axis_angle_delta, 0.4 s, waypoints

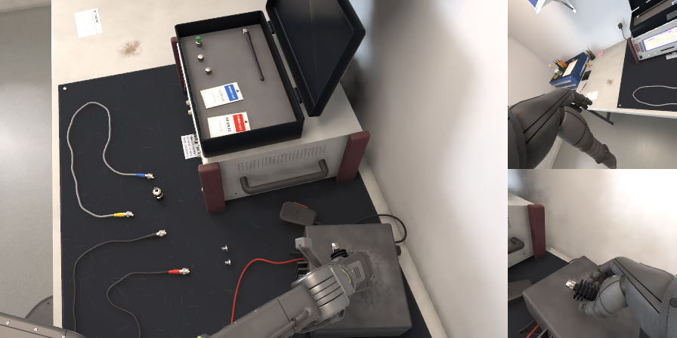R 525 -665 150, 26 27 -93, 75 -66 2, 27, tips 13 19 104, 20 59 105, 5 59 105, -8 35 48, -18 35 43. L 415 297 378, 0 0 -100, -100 0 0, 81, tips 13 10 103, 18 -89 104, 3 -89 105, -11 -90 102, -24 -88 86. Camera 193 -669 969, 44 27 -85, 52 -86 -1

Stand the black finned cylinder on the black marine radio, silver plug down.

right position: 0.2 -0.4 0.3; rotation: -0.93 0.23 0.29 18.5; gripper: 1.3; thumb: 0.1 1.1 -0.2; index: 0.0 -0.6 -0.1; middle: 0.0 -0.6 -0.2; ring: 0.0 0.1 -0.1; little: 0.0 0.0 0.0
left position: 0.0 0.0 0.0; rotation: -0.61 -0.77 0.17 0.1
